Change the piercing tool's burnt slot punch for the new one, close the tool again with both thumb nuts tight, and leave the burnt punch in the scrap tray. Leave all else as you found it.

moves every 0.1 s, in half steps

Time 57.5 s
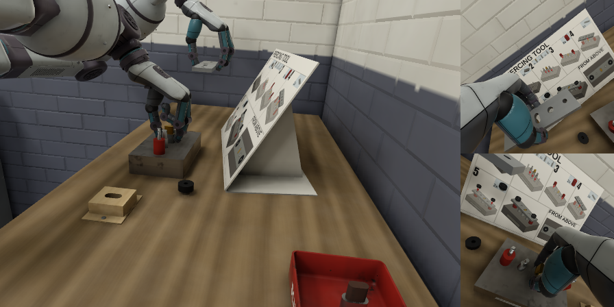C521 R468560433499600500598501481011t522535653i524578655m509555578e416491325 L486522487500600500400500510046t522476653i530410655m506410654e377532534

Rt501507499i500494499
R500500500t501500500i500500501
R500498500t500499500i500501500
R498496499
R498490499t500499500i500501499
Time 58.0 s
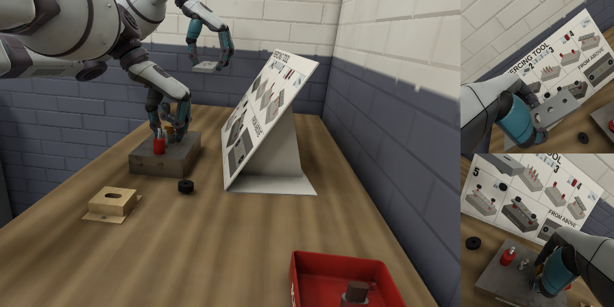C521 R468559433499600500598501481014t521534653i523580655m509555578e416491325 L486522487500600500400500510046t522476653i530410655m506410654e377532534

R499478497
R499456490t500495500i499505500m500500501e493474492 Lt502467491
R499438481500498500500t500492500i499508500m500499507e491464481 L496496495
R509434461500492500500t500495500i499507500m500498509e490468457 L490500473
R519442439500486500500m500499511e491480432 L484508449
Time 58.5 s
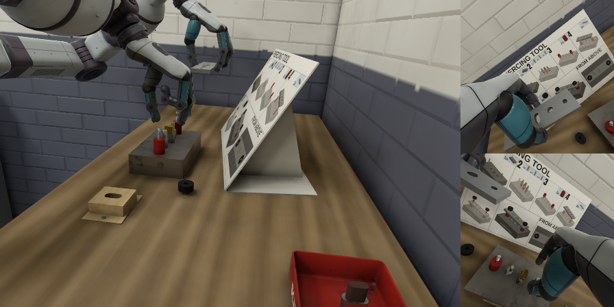C521 R469546427499600500599501485023t521527653i522588655m509554586e415484320 L485523484500600500400500510046t522476653i530410655m506410654e377532534

R533464420502482501500e490492413 L476514426
R541488410500478500500m500500503 L472518414
R544500410500474500500m500501503 L468520407
R543506411501474498500 L468522407
R539520414501478498500e485530410 L469520410
